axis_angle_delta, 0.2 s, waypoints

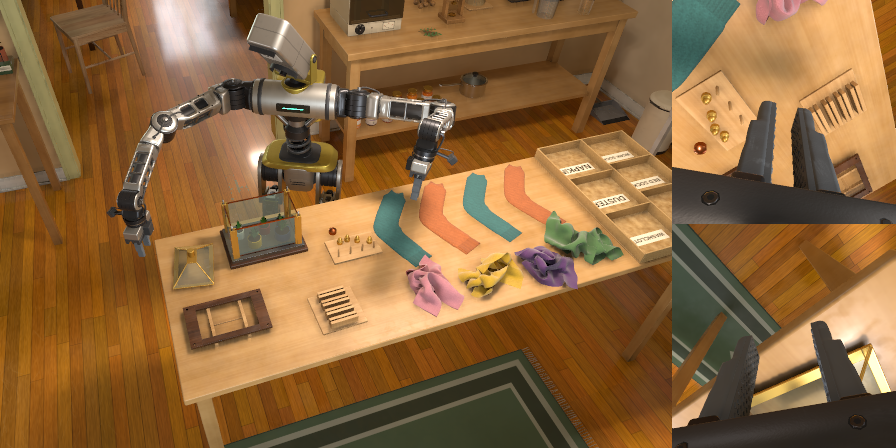R 562 -430 89, -1 0 -100, -100 0 1, 40. L 443 430 318, 28 -9 -96, 93 -24 29, 14. Base. Camera 1774 291 1449, -72 -5 -69, -10 99 3

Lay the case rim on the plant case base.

right position: 0.0 0.0 0.1; rotation: -0.16 -0.99 0.05 0.1
left position: 0.0 0.0 0.0; rotation: 0.62 0.78 0.03 0.1
base: 0.0 0.0 6.9
